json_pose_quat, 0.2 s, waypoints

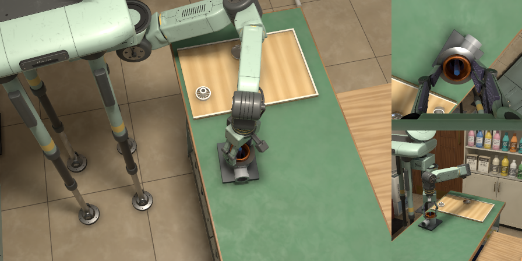R 421 -441 92, 0 0 -100, -92 -40 0, 68. Camera 119 -1011 1423, 13 44 -89, 95 -31 -1
{"arm": {"position": [0.421, -0.441, 0.092], "rotation": [0.001, 0.837, -0.547, -0.001], "gripper": 0.068}}

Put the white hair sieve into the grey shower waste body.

{"arm": {"position": [0.421, -0.437, 0.105], "rotation": [0.001, 0.837, -0.547, 0.001]}}
